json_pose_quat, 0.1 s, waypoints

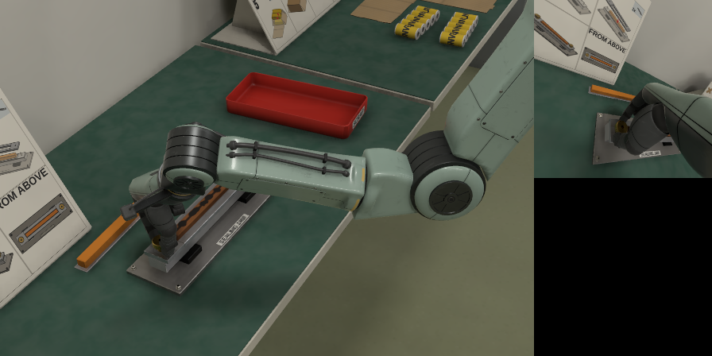R 540 403 921, -1 -1 -100, 98 -18 -1, 10, tips 19 36 148, 21 77 149, 8 54 76, -13 51 67. Camera -263 870 1737, 60 -52 -61, -68 -74 -4
{"arm": {"position": [0.540, 0.403, 0.921], "rotation": [0.000, 0.769, 0.639, -0.006], "gripper": 0.010, "thumb": [0.019, 0.036, 0.148], "index": [0.021, 0.077, 0.149], "middle": [0.008, 0.054, 0.076], "ring": [-0.013, 0.051, 0.067]}}

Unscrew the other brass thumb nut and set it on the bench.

{"arm": {"position": [0.540, 0.403, 0.920], "rotation": [0.002, 0.697, 0.717, -0.004], "gripper": 0.000, "thumb": [0.021, 0.050, 0.145], "index": [0.023, 0.065, 0.146]}}
